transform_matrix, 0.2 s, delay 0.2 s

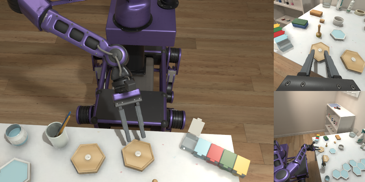R 503 41 61, 74 27 -62, 34 -94 0, 33. Camera 868 63 763, -61 -3 -80, -6 100 0
matrix: 0.583 0.340 0.738 0.503 0.207 -0.940 0.270 0.041 0.786 -0.004 -0.618 0.061; gripper: 0.033

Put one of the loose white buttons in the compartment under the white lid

matrix: 0.582 0.341 0.738 0.522 0.207 -0.940 0.271 0.044 0.786 -0.004 -0.618 0.044; gripper: 0.035
